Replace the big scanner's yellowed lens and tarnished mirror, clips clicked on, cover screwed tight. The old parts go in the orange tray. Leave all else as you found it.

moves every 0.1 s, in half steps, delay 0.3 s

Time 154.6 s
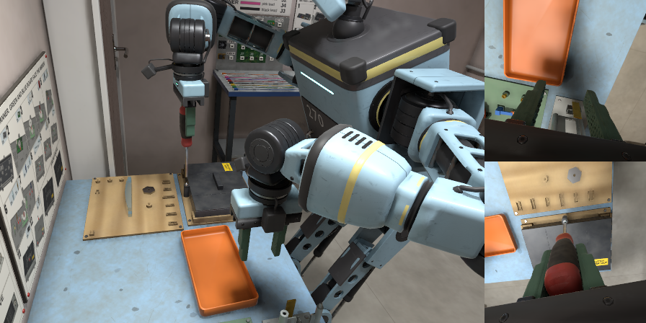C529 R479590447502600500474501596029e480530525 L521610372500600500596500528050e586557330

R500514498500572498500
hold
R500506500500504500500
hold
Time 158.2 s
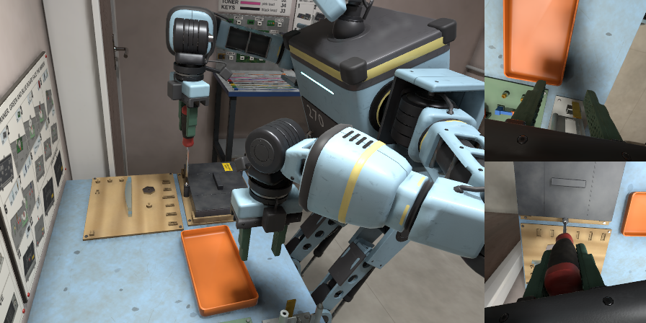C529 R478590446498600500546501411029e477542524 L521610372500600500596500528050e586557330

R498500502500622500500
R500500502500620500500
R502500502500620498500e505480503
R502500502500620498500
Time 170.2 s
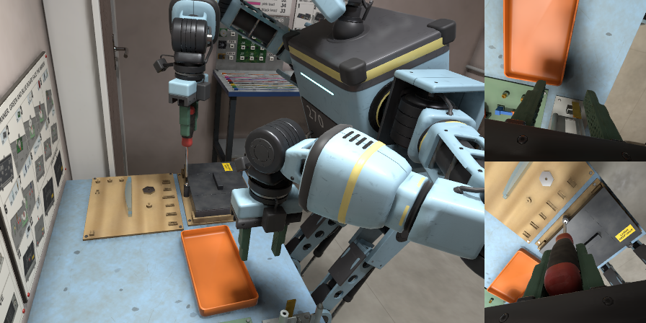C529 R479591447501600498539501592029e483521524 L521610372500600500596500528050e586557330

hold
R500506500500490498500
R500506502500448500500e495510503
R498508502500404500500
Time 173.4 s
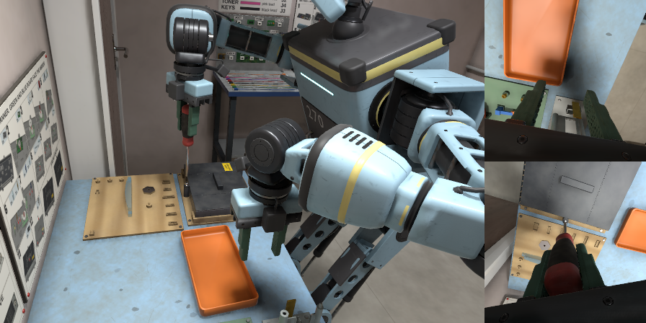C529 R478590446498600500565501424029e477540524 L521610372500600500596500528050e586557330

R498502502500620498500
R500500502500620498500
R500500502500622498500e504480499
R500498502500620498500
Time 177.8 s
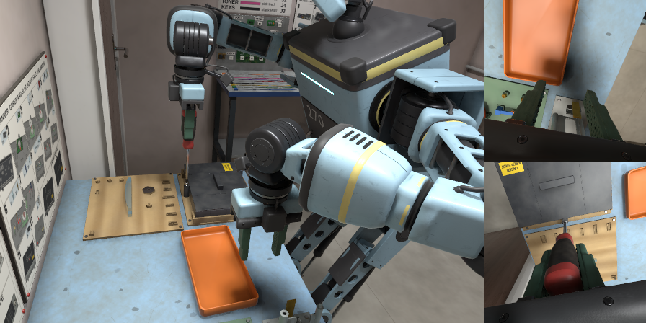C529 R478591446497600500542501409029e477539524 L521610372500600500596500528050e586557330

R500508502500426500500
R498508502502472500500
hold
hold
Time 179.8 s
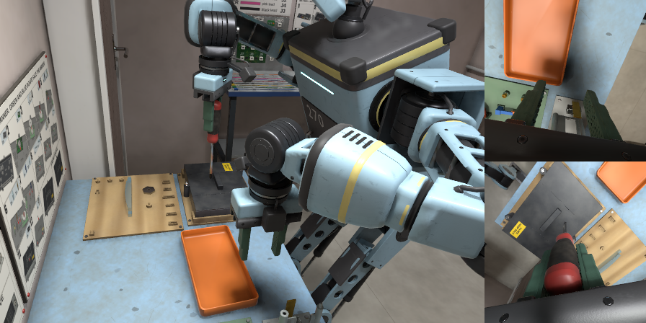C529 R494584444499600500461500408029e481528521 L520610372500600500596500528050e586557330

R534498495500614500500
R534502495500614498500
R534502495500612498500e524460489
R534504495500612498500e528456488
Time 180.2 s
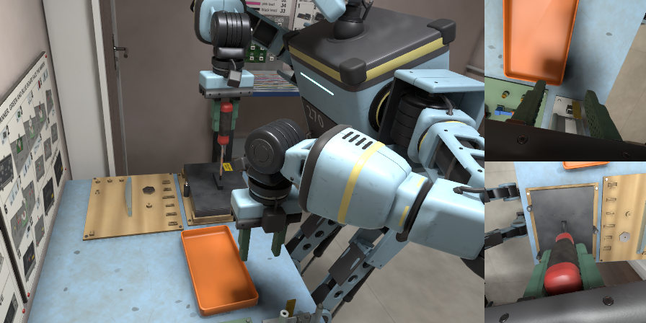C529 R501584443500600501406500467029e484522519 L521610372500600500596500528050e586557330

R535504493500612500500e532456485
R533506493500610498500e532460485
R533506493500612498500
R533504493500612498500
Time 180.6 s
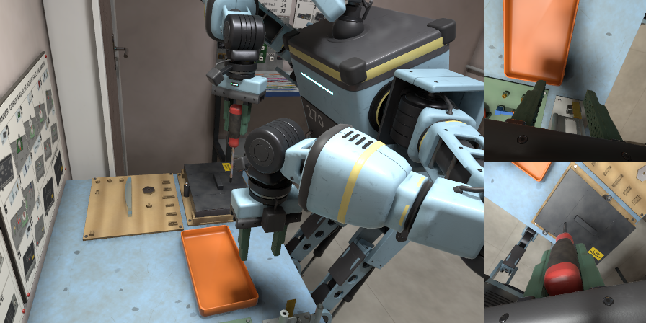C529 R508585442501600501412500548029e489514516 L521610372500600500596500528050e586557330

R536506495500610498500
R536506495500612498500
R530506496500598498500e534472485
R523504495499578496500e505498493
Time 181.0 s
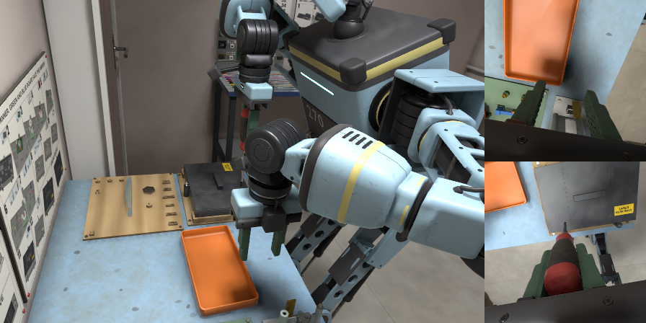C529 R515586441501600500476501597029e497505512 L521610372500600500596500528050e586557330

R512502498499548496500e489512498
R504500499500520498500e492508500
hold
hold
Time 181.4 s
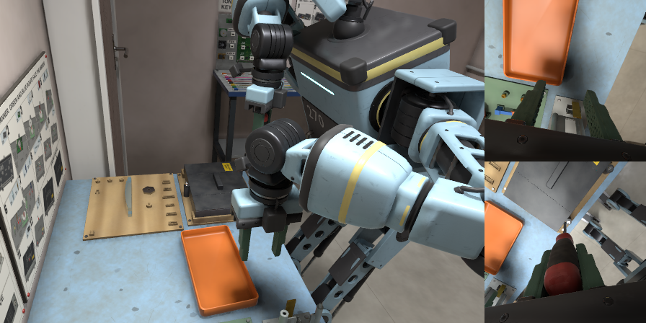C529 R522588440501600499545501589029e503499509 L521610372500600500596500528050e586557330

R503510505
R506520511
R506520509
R503514504
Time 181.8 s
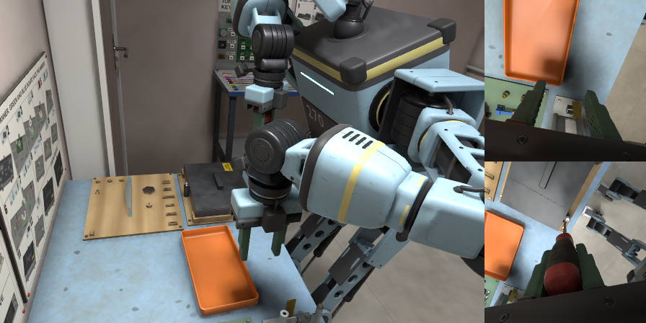C529 R522588440501600498553501585029e502500509 L521610372500600500596500528050e586557330

R500512500
R500512500
R500508500
hold
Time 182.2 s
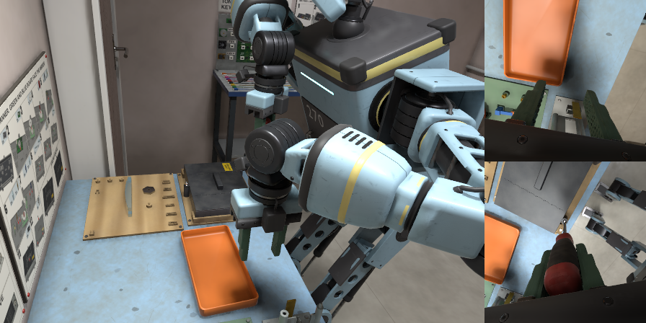C529 R523591441501600498553501585029e502501509 L521610372500600500596500528050e586557330

R500508500500502500500
hold
R500508500500500500500
R498506500500492500500
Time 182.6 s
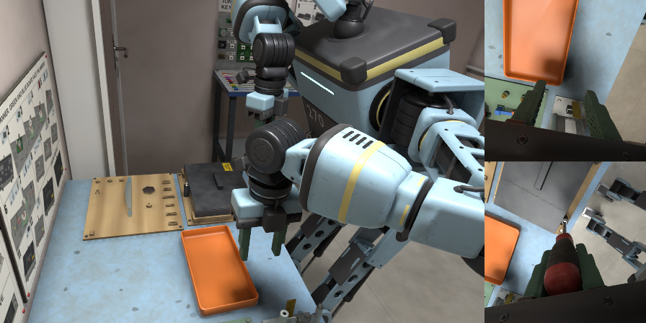C529 R523592441501600498553501585029e502501508 L521610373500600500596500528050e586557330

R498506502500454500500
R498506502500412502500
R499506504500392502500
R497506505500388502500
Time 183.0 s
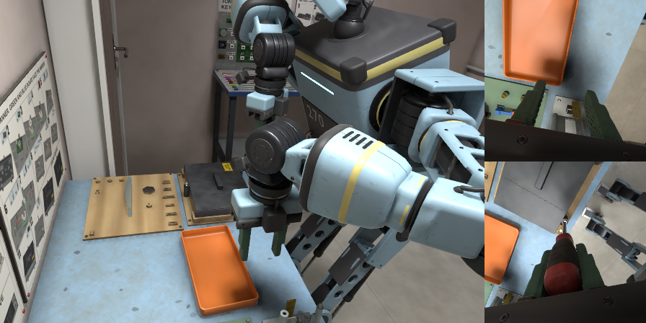C529 R523592441501600498548501588029e502501508 L521610372500600500596500528050e586557330

R496506503500386502500
R496504503500386502500
R496504503500388502500e476538501
R496504503500388502500
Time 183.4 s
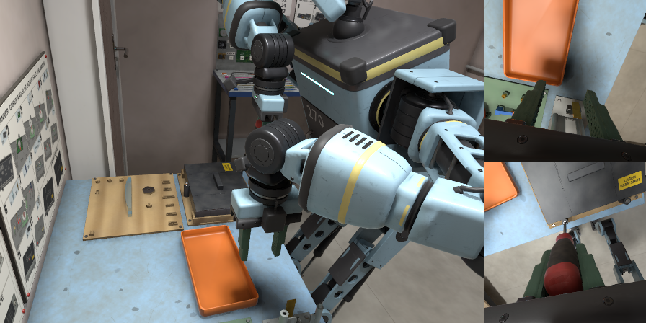C529 R523592442502600499472501596029e494509510 L521610372500600500596500528050e586557330

R496504501502388502500
R496504501502388502500
R496504501502386502500e487530495
R496504501500386502500
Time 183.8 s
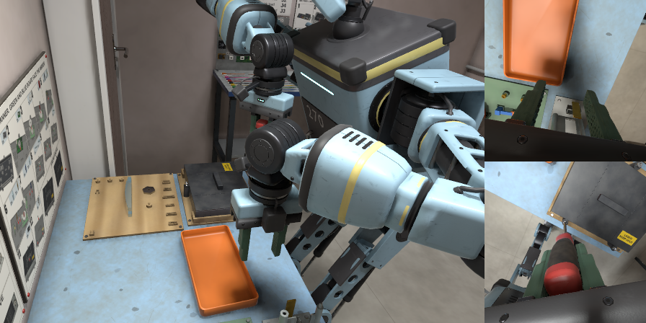C529 R523592442501600500410501544029e489518510 L521610372500600500596500528050e586557330

R496504501502388502500
R496504501502388502500
R498504498502388502500e492528491
R498504500502388502500
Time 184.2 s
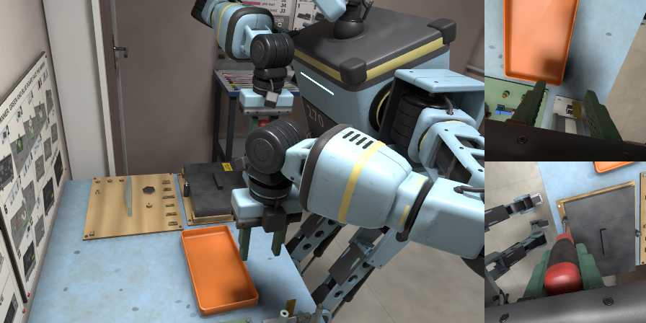C529 R522592442500600501407501463029e485525509 L521610372500600500596500528050e586557330

R500506500502388502500
R500506500502388500500e493524495
R500506500502386502500
R500506500502388502500
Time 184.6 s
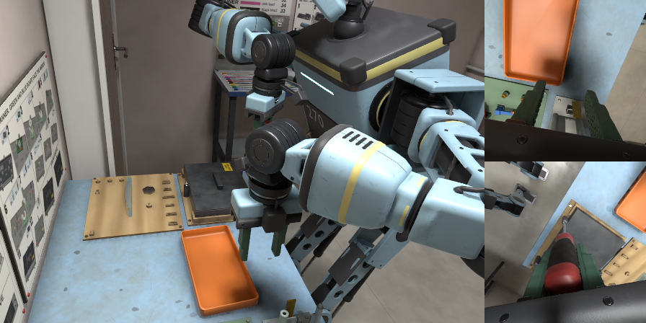C529 R522592441498600501464500407029e483531508 L521610372500600500596500528050e586557330

R500506502502388502500
R500506502504388501500e495522497
R500506502504388501500
R500504502504394501500
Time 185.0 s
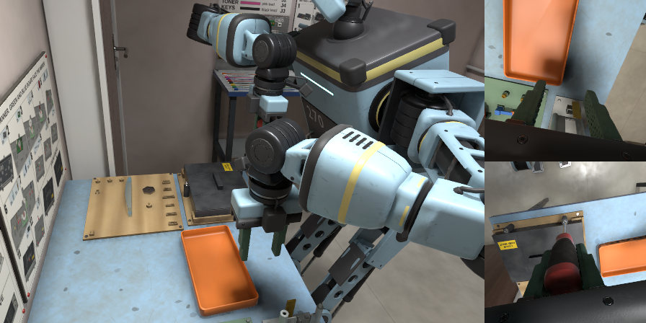C529 R522592441498600499545500411029e482536507 L521610372500600500596500528050e586558330

R501496504502432502500
R499490504502484502500
R498488502502546502500e506474499
R498494500502594500500e509468496
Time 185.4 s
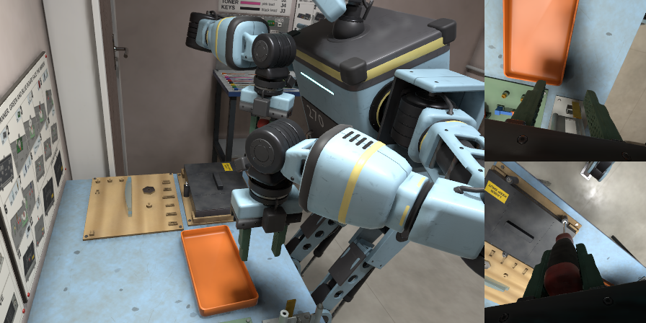C529 R523592440499600498595500468029e481541507 L521610372500600500596500528050e586557330

R498498500500616500500
R498500500500618498500
R498498500500620498500
R498498502500620498500e507474505
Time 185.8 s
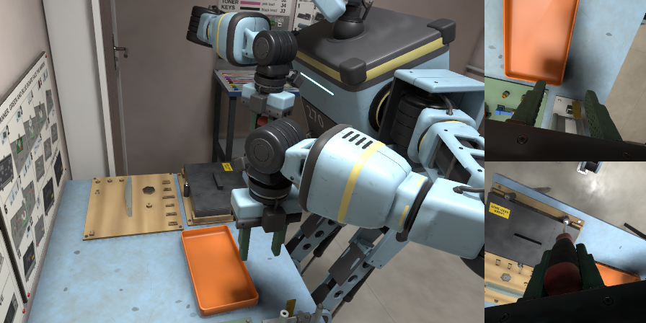C529 R522590441498600500573502432029e482538507 L521610372500600500596500528050e586557330

R500498502500620500500
R500500502500620500500
R500500502500620500500e509468506
R501500504500620498500
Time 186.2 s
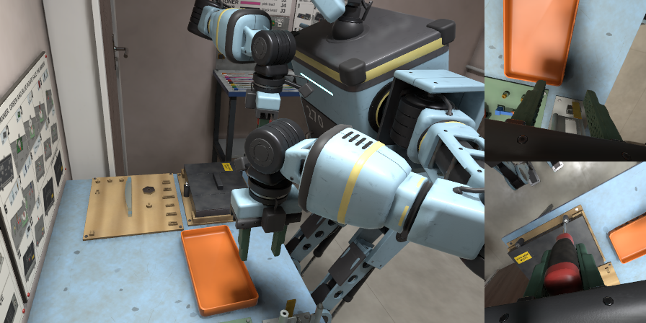C529 R522590441498600502493501400029e483533507 L521610372500600500596500528050e586558330

R502498502498622498500
R502500502500622498500e513466505
R502500502500620500500
R502498500500618500500
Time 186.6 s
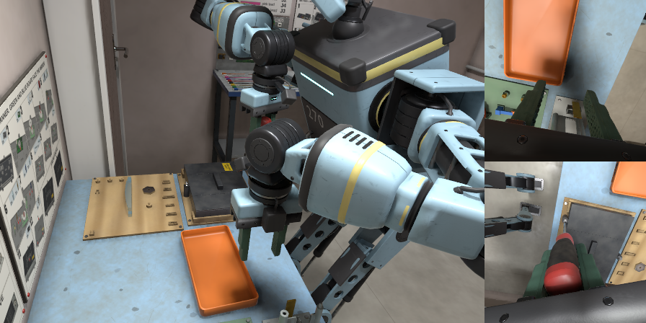C529 R522590442500600502418501443029e485526508 L521610372500600500596500528050e586557330

R504500499500620498500
R504498499500622498500e523460503
R504498499500620498500
R504498497500618498500
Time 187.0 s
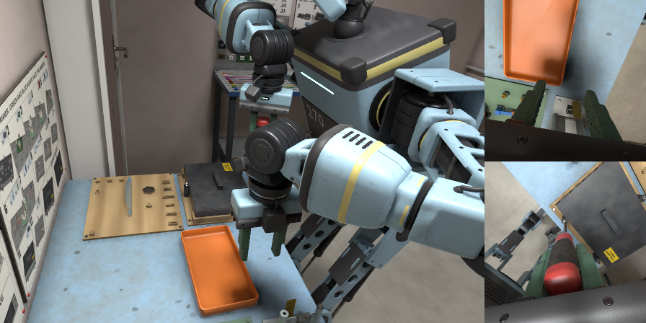C529 R522590442501600501404501528029e488519510 L521610372500600500596500528050e586557330

R502498498500622500500e536450498
R502502498500622500500
R502508498500620498500
R502514498500612498500
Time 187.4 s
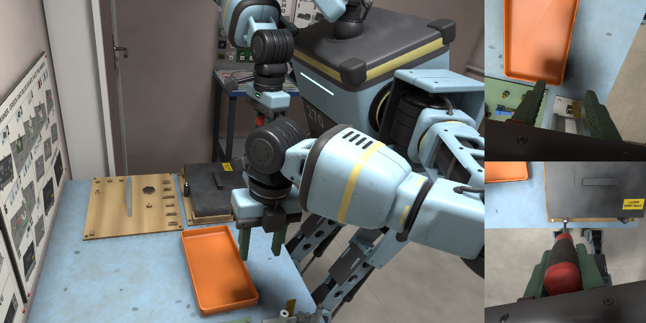C529 R523590442502600499463501593029e493511510 L521610372500600500596500528050e586557330

R500510498500570498500
R500504498500526500500
hold
hold
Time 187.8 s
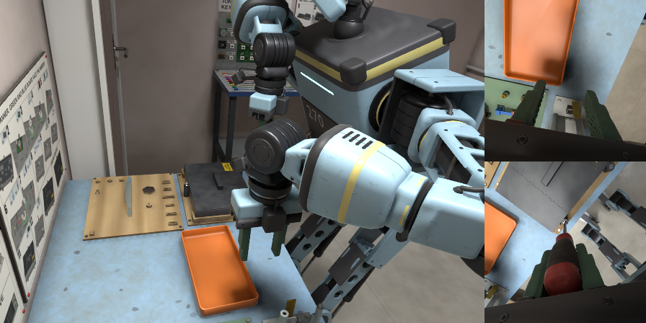C529 R523592441501600498543501590029e502501508 L521610372500600500596500528050e586557330

R498504502500448500500e461538508
R499506504500398500500
R497506505500380500500
R497506505500380500500
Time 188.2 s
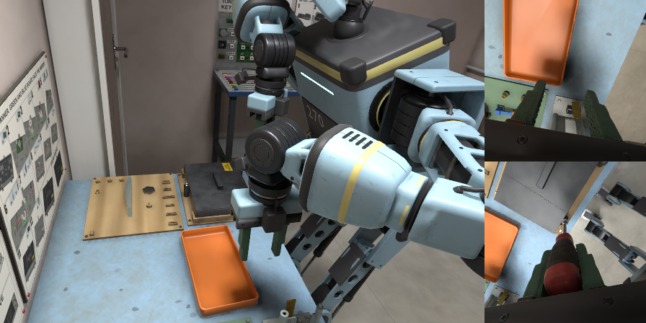C529 R523592441500600499544501590029e503500508 L521610372500600500596500528050e586557330

R496506503500376502500
R496506503500376502500
R496506503502378502500e477540497
R496506503502380502500
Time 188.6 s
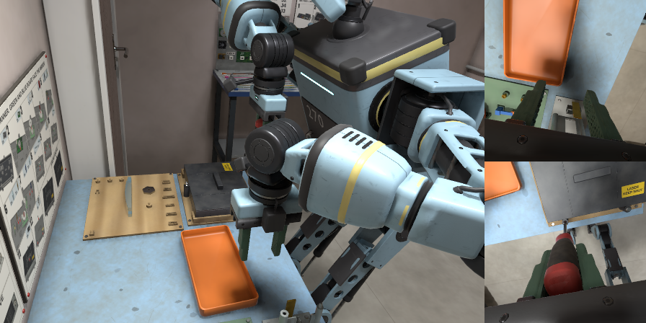C529 R523592442502600499460501592029e493511510 L521610372500600500596500528050e586557330

R496506501502378502500
R494506501502378502500
R494506501502376500500e487534495
R496506501500376500500
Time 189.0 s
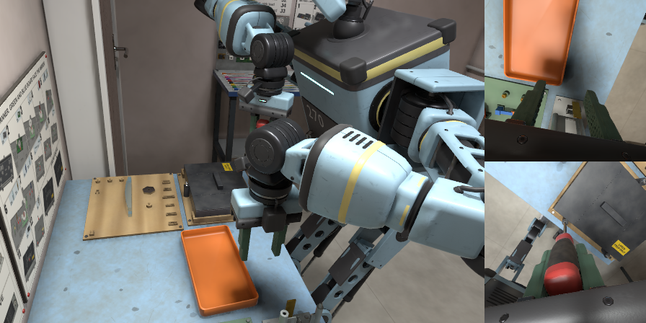C529 R523592442501600501404501526029e488520509 L521610372500600500596500528050e586557330

R498506500500376502500
R498506500502378502500
R498508498502378502500e491532494
R498508500502376502500e492526493
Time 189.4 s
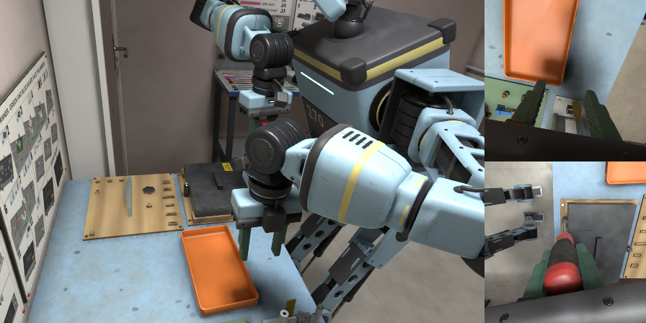C529 R522592442500600501420501441029e485527509 L521610372500600500596500528050e586557330

R500508500502376502500e493528495
R500508500502378502500e494528493
R500508500502378502500e495526495
R500508502502378502500
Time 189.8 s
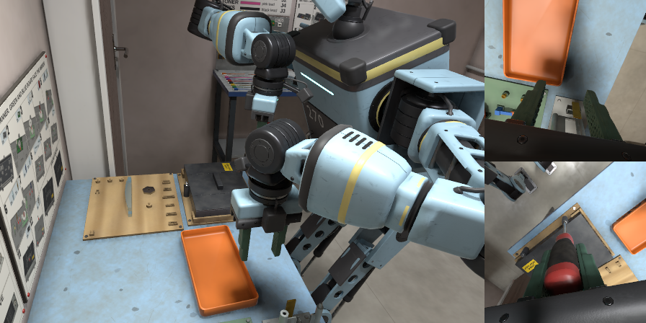C529 R522592441498600500496500400029e483533507 L521610372500600500596500528050e586557330

R500508502502378502500
R500506502502384502500
R498498502502428502500
R498490502502480502500
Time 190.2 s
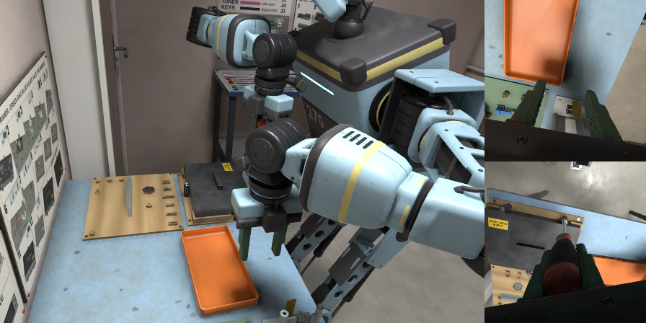C529 R523592441498600498575500434029e482538507 L521610372500600500596500528050e586557330

R498488502502544502500e505480497
R498492500502592500500e506470501
R498498500500614500500e505474503
R496500501500620498500
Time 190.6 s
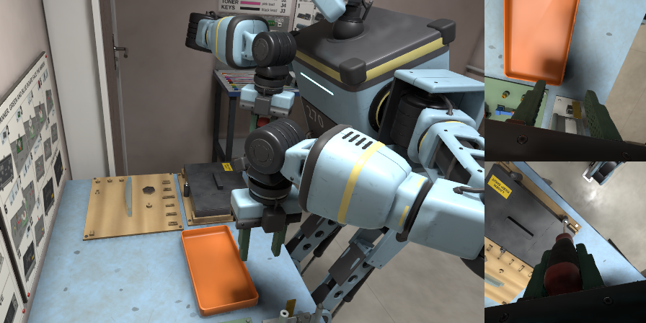C529 R522591441498600498594501465029e481541507 L521610372500600500596500528050e586557330

R498500502500620498500e505474503
R498498502500622498500
R500498502500622500500
R500500502500620498500
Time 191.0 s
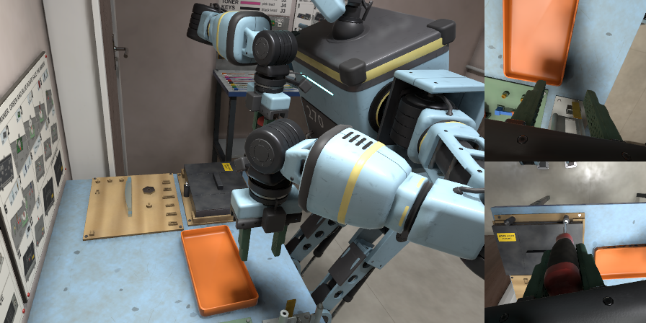C529 R522590441498600501537501407029e482536507 L521610372500600500596500528050e586558330

R500500502500620498500e510466508
R500500502500620498500
R502498502500620500500
R502498502500620500500
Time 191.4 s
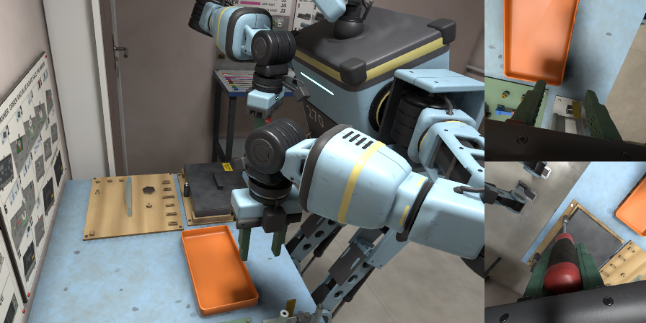C529 R522590442499600502450501413029e484531508 L521610372500600500596500528050e586557330

R502500502500620500500
R502500502500620498500e516462509
R502500502500622498500
R502498500500620498500
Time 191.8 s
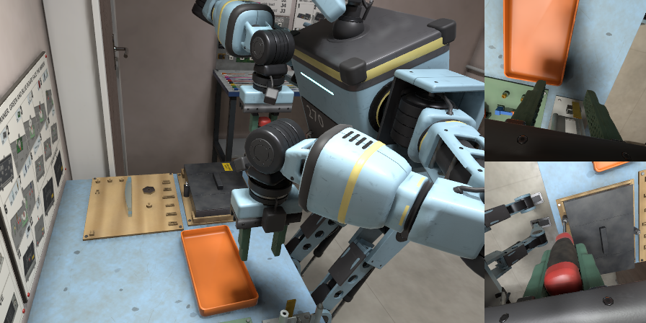C529 R522590442501600502401501484029e486523509 L521610372500600500596500528050e586557330

R504498497500620498500
R504498497500622500500
R504500497500622500500e536450496
R502500498500620498500
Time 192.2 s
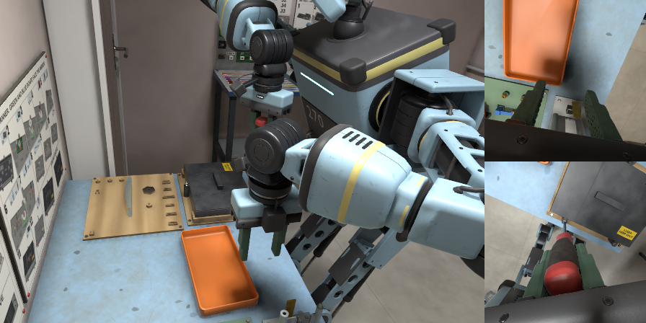C529 R523590442502600500426502567029e490515510 L521610372500600500596500528050e586557330

R502508498500618498500
R500516498500614498500
R500512498500572500500
R500508498500526500500
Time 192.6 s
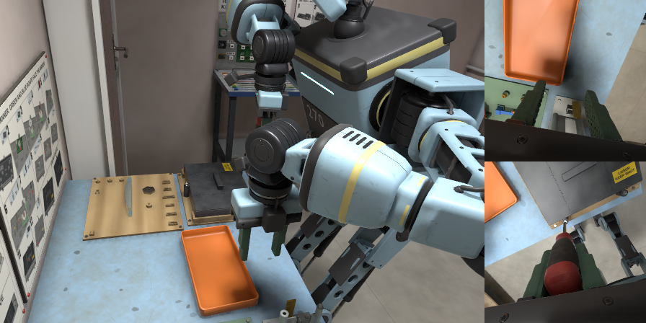C529 R523590442501600498506502600029e497506510 L521610372500600500596500528050e586557330

hold
hold
R498506502500448500500e462538506
R499506504500398500500
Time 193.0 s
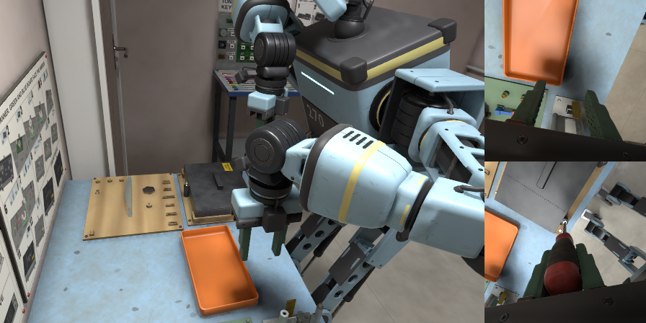C529 R523592441500600499548501588029e502501508 L521610373500600500596500528050e586557330

R497506505500378500500
R497506505500378500500
R496506503500376502500
R496506503502378502500
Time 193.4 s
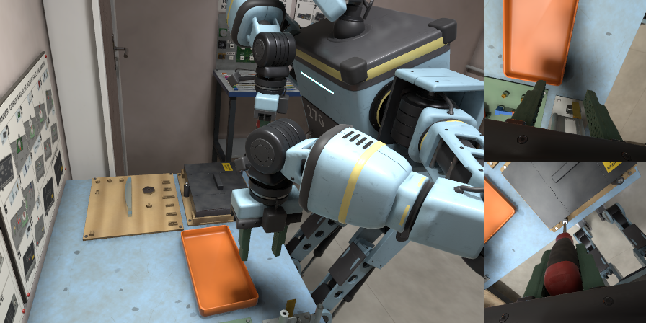C529 R523592442501600499504501600029e497506509 L521610372500600500596500528050e586557330

R496506503502376502500
R495506503502376500500e479540498
R495506503502378500500
R496506503502376502500
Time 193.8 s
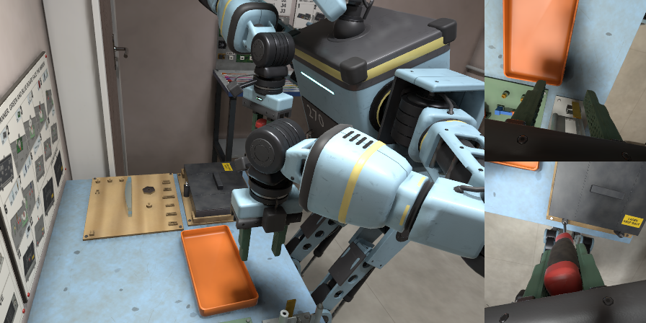C529 R523592442501600500424501565029e489516510 L521610372500600500596500528050e586557330

R496508501502376502500
R496508501502376502500e488534492
R496508501502378502500e489530496
R496508501502376502500e489532496
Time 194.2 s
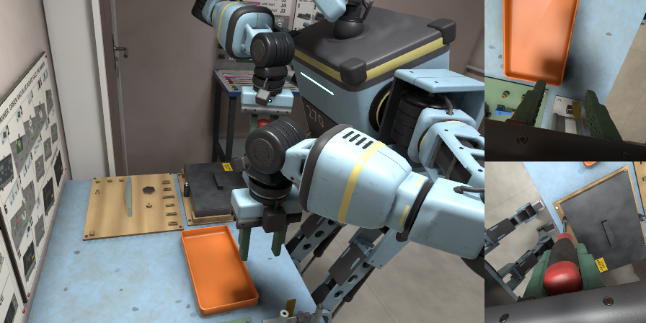C529 R523591442500600501402500482029e486524509 L521610372500600500596500528050e586557330

R498508500502376502500e490536492
R498508500502376502500e492532493
R498508500502378502500e494528493
R498508500502378502500e494530493
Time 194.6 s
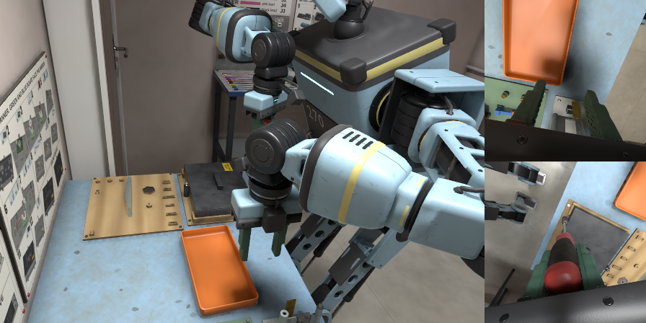C529 R522591441499600501453500412029e484530508 L521610372500600500596500528050e586557330

R500508500502376502500e496530491
R500508502502376502500e495528495
R500508502502376502500e495530495
R500506502502384502500e497526495
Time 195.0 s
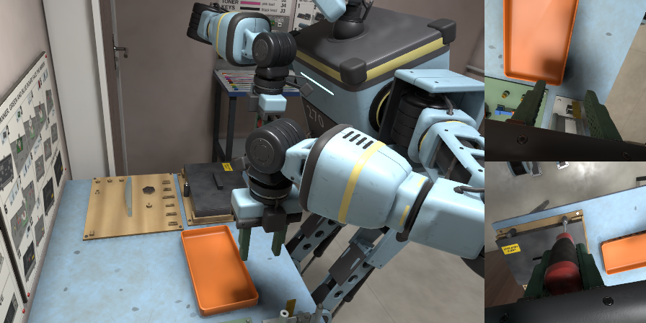C529 R522591441498600499538500408029e482536507 L521610372500600500596500528050e586557330

R498498502502426502500
R498492502502478502500
R496490503502542502500
R496492503502592500500
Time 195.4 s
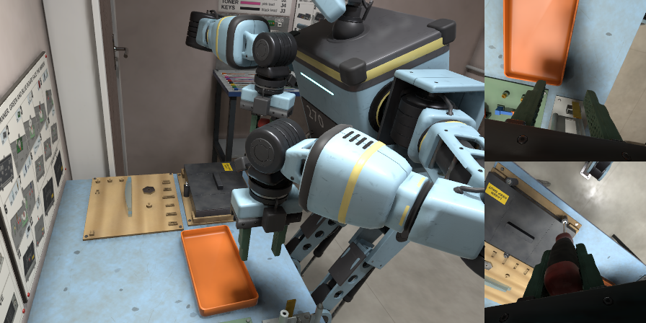C529 R523591441499600498594501467029e481541507 L521610372500600500596500528050e586557330

R498498500500616498500
R498500500500620498500e508470500
R498500500500620500500
R498498502500620500500
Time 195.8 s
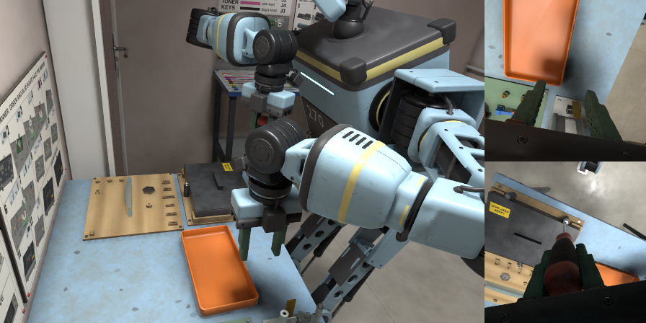C529 R522590441498600499573501432029e481539507 L521610372500600500596500528050e586557330

R500498502500620498500
R498498502500622498500e508472507
R500500502500620498500
R502500502500620498500
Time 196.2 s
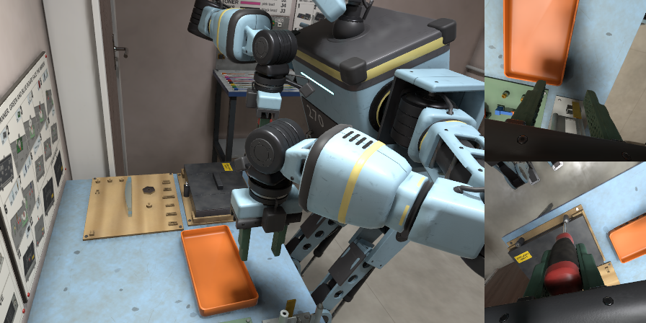C529 R522590441498600501493501400029e483533507 L521610372500600500596500528050e586557330

R502498502500620500500
R500498502500620500500e514462507
R502500502500618500500
R502500502500620498500
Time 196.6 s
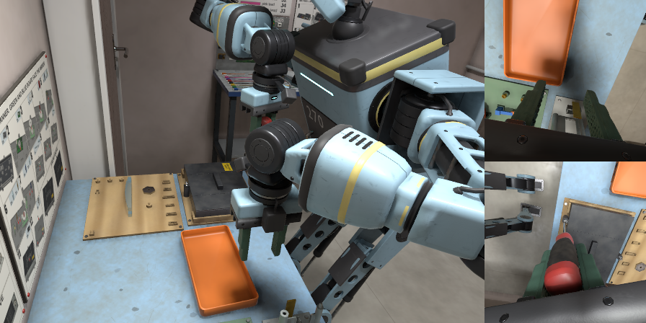C529 R522590442500600502417501444029e484528508 L521610372500600500596500528050e586558330

R504500501500622498500
R502498500500622500500e524454505
R504498499500620500500
R504498497500620498500
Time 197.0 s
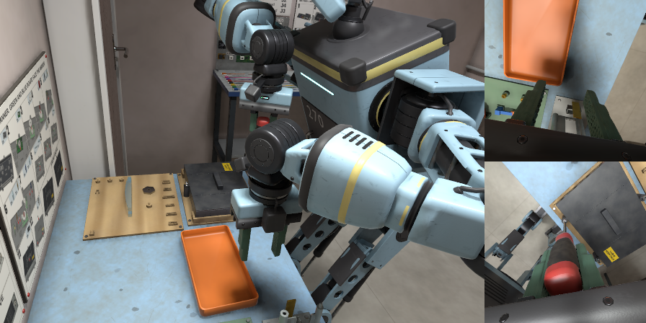C529 R522590442502600501404501528029e487520510 L521610372500600500596500528050e586557330

R502500498500620498500
R502502498500620498500
R501508496500622498500e543454491
R501514496500612500500e544458487
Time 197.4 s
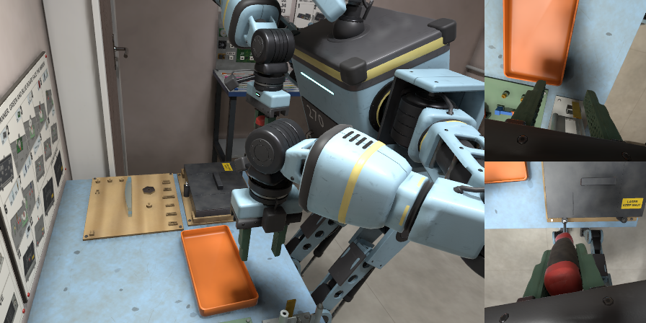C529 R523590442502600500462501593029e493511510 L521610372500600500596500528050e586557330

R500512498500570500500e529474490
R500506500500526500500e509492496
hold
hold
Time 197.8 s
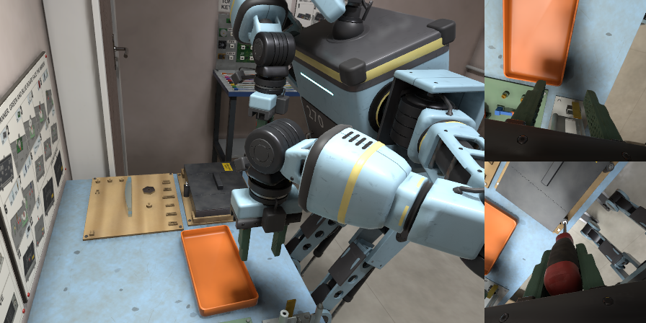C529 R523592441501600499543501590029e501502509 L521610372500600500596500528050e586558330

R500506502500448500500e460540504
R499506504500400502500
R497506505500380500500
R497506505502376500500
